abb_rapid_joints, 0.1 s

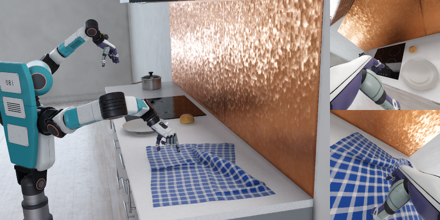R joints 26 112 -30 123 66 -81 109, 365 -539 962, 1 0 -100, 19 -98 0, 54, tips 15 -3 122, 15 96 121, 6 37 87, -9 32 78, -18 33 70. L joints 128 4 -70 61 76 -105 54, 559 -53 1315, 0 0 -100, -100 0 0, 93, tips 15 10 122, 21 -103 119, 4 -105 123, -13 -106 119, -28 -102 98. Torso joints 335. Camera -1074 -1523 1615, 80 55 -26, 56 -83 -5
T_ROB_R: MoveAbsJ [25.8,111.7,-30.4,122.6,65.9,-81.4,109.2], vmax, fine, tool0;
T_ROB_R: g_MoveTo 54.0;
T_ROB_R: Set_thumb [15.0,-2.7,122.3];
T_ROB_R: Set_index [15.4,96.0,120.8];
T_ROB_R: Set_middle [6.1,36.5,86.7];
T_ROB_R: Set_ring [-8.5,31.7,78.4];
T_ROB_R: Set_little [-18.0,32.6,70.1];
T_ROB_L: MoveAbsJ [128.3,4.2,-70.1,60.5,76.2,-104.7,53.9], vmax, fine, tool0;
T_ROB_L: g_MoveTo 93.1;
T_ROB_L: Set_thumb [15.0,9.7,122.0];
T_ROB_L: Set_index [21.2,-103.4,119.1];
T_ROB_L: Set_middle [4.0,-104.9,122.9];
T_ROB_L: Set_ring [-12.5,-105.6,119.4];
T_ROB_L: Set_little [-28.4,-101.5,98.4];
Set_torso [334.5];

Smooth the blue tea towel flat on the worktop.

T_ROB_R: MoveAbsJ [26.7,112.8,-35.7,124.3,63.8,-78.4,112.2], vmax, fine, tool0;
T_ROB_R: g_MoveTo 53.7;
T_ROB_R: Set_thumb [15.0,-2.6,122.3];
T_ROB_R: Set_index [15.5,95.3,120.7];
T_ROB_R: Set_middle [6.0,36.5,86.6];
T_ROB_R: Set_ring [-8.6,31.0,77.4];
T_ROB_R: Set_little [-18.4,32.8,70.9];
T_ROB_L: MoveAbsJ [128.3,4.2,-70.1,60.6,76.2,-104.7,54.0], vmax, fine, tool0;
